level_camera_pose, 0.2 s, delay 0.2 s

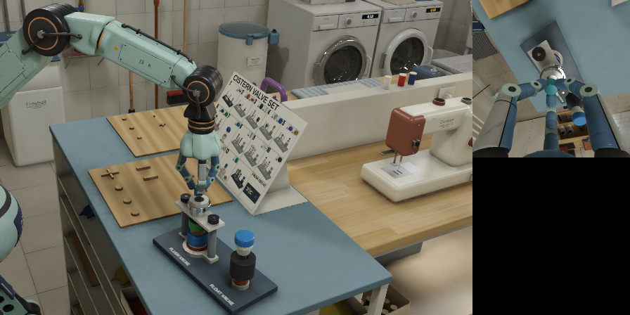R -43 700 1128, 0 100 0, 94 0 -35, 17, tips 0 -17 146, 14 8 146, -15 8 146. Base. Camera 902, 3 48 88, 100 -6 0
R489675532500600500594500465017t500500500i500500500m500500500 B500500500

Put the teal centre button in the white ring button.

R490676532500600500594500465002t500506498i490496495m510496496
